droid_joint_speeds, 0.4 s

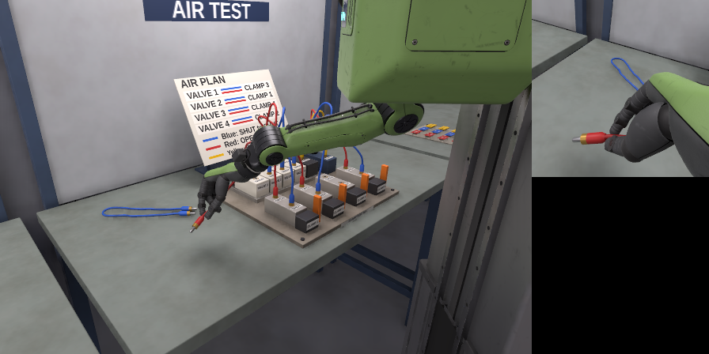R joints -30 34 115 -43 78, 369 -310 951, 30 28 -91, 75 -66 4, 0, tips 20 38 125, 21 56 125, 6 33 90, -11 41 109. Torso joints 905. Base. Camera 198 434 1361, 4 -92 -39, -100 -5 0

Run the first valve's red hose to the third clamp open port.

[0.00, 0.00, 0.00, 0.00, 0.00, 1.00, 0.000, 0.000, 0.000, 0.000, 0.000, 0.000, 0.000, 0.000, 0.000, 0.000, 0.000, 0.000, 0.046, 0.000, 0.000, 0.000]
